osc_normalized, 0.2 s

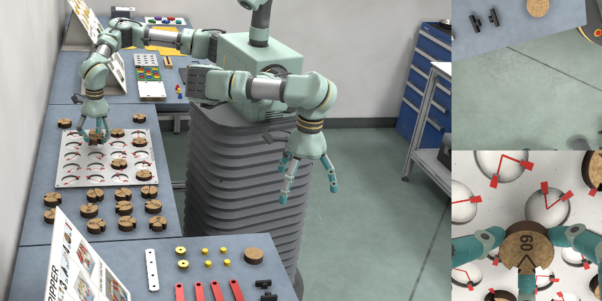R 511 -190 60, 0 -1 -100, -100 -9 0, 45, tips 0 -30 146, 26 15 146, -26 15 146. L 209 570 260, 0 0 -100, 0 -100 0, 142, tips 0 82 147, 71 -41 147, -71 -41 147. Base. Camera 903 1466 932, -42 -78 -47, -90 44 8

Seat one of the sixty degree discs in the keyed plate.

[0.031, 0.122, -0.035, 0.014, -0.003, 0.150, 0.58, 0.000, 0.000, 0.000, 0.000, 0.000, 0.000, 0.000, 0.000, 0.000, 0.000, 0.003, -0.001, 0.000, 0.000, 0.000, -1.00, 0.000, 0.000, 0.000, 0.000, 0.000, 0.000, 0.000, 0.000, 0.000, 0.000, 0.000, 0.000]
